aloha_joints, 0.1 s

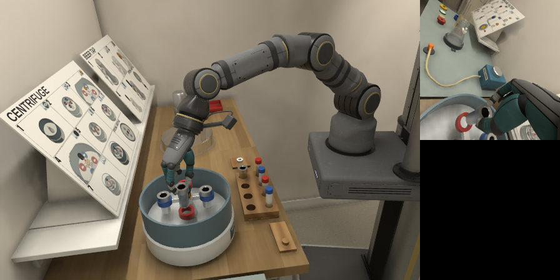R joints -36 41 3 57 13 47 -25, 508 412 186, 0 0 -100, 54 84 0, 14, tips 12 21 104, 13 58 105, 6 38 53. Torso joints 529. Base. Camera 339 905 563, 17 -87 -47, -99 -15 -9
[-0.630, 0.723, 0.061, 0.990, 0.227, 0.826, -0.441, 0.18, 0.012, 0.021, 0.104, 0.013, 0.058, 0.105, 0.006, 0.038, 0.053, 0.529, 0.000, 0.000, 0.000]

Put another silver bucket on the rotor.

[-0.629, 0.711, 0.062, 1.027, 0.226, 0.795, -0.448, 0.00, 0.014, 0.031, 0.102, 0.014, 0.048, 0.103, 0.006, 0.037, 0.054, 0.529, 0.000, 0.000, 0.000]
